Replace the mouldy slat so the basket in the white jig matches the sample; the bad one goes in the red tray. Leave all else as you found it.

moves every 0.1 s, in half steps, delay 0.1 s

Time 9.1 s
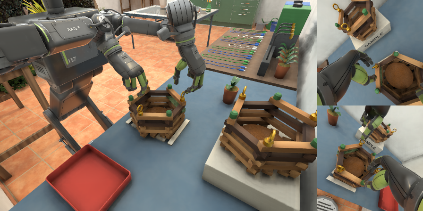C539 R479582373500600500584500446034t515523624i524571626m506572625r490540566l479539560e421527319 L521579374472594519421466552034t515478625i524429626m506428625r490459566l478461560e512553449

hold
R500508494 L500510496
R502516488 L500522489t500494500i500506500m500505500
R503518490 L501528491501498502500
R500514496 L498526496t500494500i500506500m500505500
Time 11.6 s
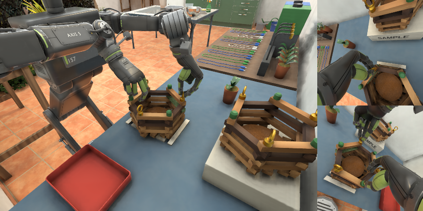C539 R480586371500600501584501446034t515522624i524571626m506572625r490540566l479539560e420528318 L522585372467594493408466480001t515459624i523444625m506442625r491459558l479460553e511543447

L499496503500462500500t502483493i499507497m499510495e494474490
L499498503500478500500t500494498i500503499m500504499r500501500l500500501
Lt500501500i500499500m500499500r500501501
Lt500503500i500497500m500497500
Lt500504500i500495500m500495500
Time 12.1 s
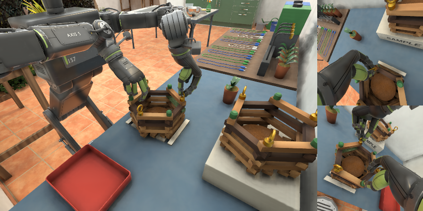C539 R480586371500600501584501446034t515523624i524571626m506572625r490540566l479539560e420528318 L522585372469594487413466463005t515461624i523442625m506440625r491460558l479460553e510539445

Lt500519499i500482500m500483499r500500502l501501502
Lt500524500i501480501m500480500l500501504
Lt500519500m500486500r499499504
Lm500495500r499500504l500500503
Lr500500504
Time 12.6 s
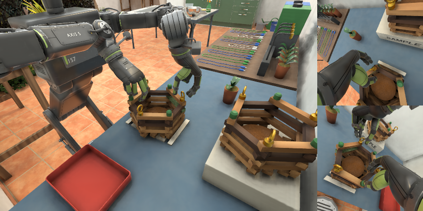C539 R480586371500600501584501446034t515523624i524571626m506572625r490540566l479539560e420528318 L522585372469594487413466463049t515485624i524421626m506420625r490459563l478461557e510539445

Lr500500502l500500502
Lr500500502
Rt502497502 L500498500500504500500
L502496499500528500500
L502496499500556500500
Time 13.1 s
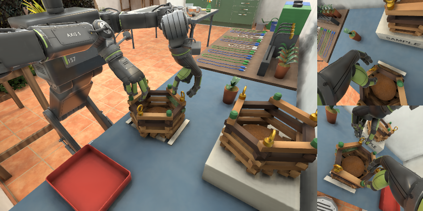C539 R480586371500600501584501446034t515523625i524571626m506572625r490540566l479539560e420528318 L522585372468594490410466471050t515486624i524421626m506421625r490460566l478461559e511539446

L501496497498584501500e508498525
Rt502497500 L498498494498604501500
L496496495500614500500
Rt503496500 L496498495500616500500e506510519
L496498495498616501500
